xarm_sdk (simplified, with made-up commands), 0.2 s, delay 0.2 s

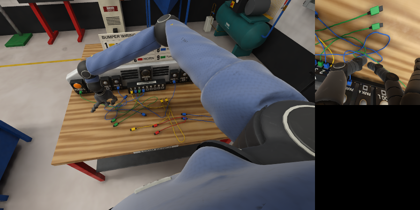R 819 -60 960, 21 -13 -97, 16 98 -9, 58, tips 0 -12 177, 15 126 155, -15 10 178. Base. Head -30 53. Camera 123 -42 1752, 52 -31 -80, -51 -86 0
arm.set_servo_cartesian([818.6, -59.8, 960.2, -174.5, 12.8, 171.9])
arm.set_gripper_position(322)
arm.move_thumb(0.0, -12.0, 176.8)
arm.move_index(15.2, 126.4, 155.2)
arm.move_middle(-15.2, 10.2, 178.2)
base.move(0.0, 0.0, 0.0)
head.move(-30.5, 52.6)

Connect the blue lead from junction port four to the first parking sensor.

arm.set_servo_cartesian([849.0, -145.2, 965.2, -174.7, 12.6, 153.8])
arm.move_thumb(0.0, -12.2, 177.0)
arm.move_middle(-15.2, 10.4, 178.3)
